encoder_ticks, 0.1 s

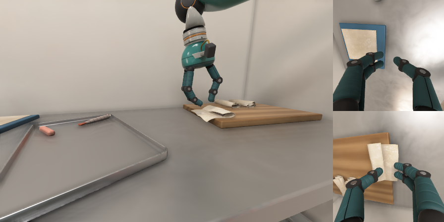R joints 133 70 -103 103 103 -88 -27, 509 -248 916, -3 -22 -97, 11 97 -23, 24, tips 0 -21 146, 12 20 146, -12 20 146. L joints 115 92 -79 113 97 -81 48, 507 308 936, 19 -1 -98, -98 1 -19, 21, tips 0 20 145, 12 -19 146, -12 -18 147. Torso joints 381. Base. Head -18 12. Camera 184 -29 959, 93 -30 -21, -31 -95 0
3566,2845,879,3217,3224,1047,1736,24,0,-21,146,12,20,146,-12,20,146,3361,3096,1149,3338,3150,1127,2589,21,0,20,145,12,-19,146,-12,-18,147,381,0,0,2048,1844,2184

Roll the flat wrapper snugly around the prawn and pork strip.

3555,2893,891,3232,3230,1073,1708,24,0,-22,146,12,19,147,-12,21,146,3361,3095,1149,3338,3150,1127,2589,22,0,20,145,12,-19,146,-12,-18,146,381,0,0,2048,1844,2184
